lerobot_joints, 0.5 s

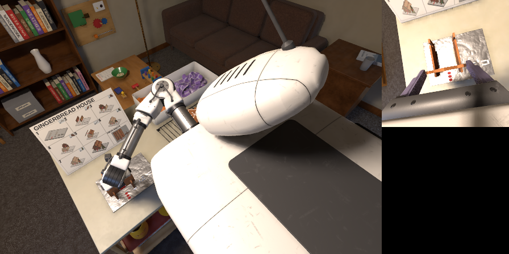R joints 10 105 -101 133 68 -87 122, 552 294 945, 49 3 -87, 7 -100 0, 97. Torso joints 686. Base. Camera -4 247 1816, 53 -34 -77, -58 -81 -4
{"j1.pos": 9.8, "j2.pos": 104.5, "j3.pos": -101.3, "j4.pos": 133.0, "j5.pos": 67.5, "j6.pos": -86.7, "j7.pos": 122.0, "grip.pos": 88, "t1.pos": 685.8, "forward.pos": 0.0, "left.pos": 0.0, "turn_left.pos": 0.0}

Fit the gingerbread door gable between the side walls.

{"j1.pos": 9.4, "j2.pos": 103.4, "j3.pos": -102.9, "j4.pos": 132.9, "j5.pos": 65.7, "j6.pos": -86.5, "j7.pos": 122.6, "grip.pos": 86, "t1.pos": 685.8, "forward.pos": -0.2, "left.pos": 0.0, "turn_left.pos": 0.0}
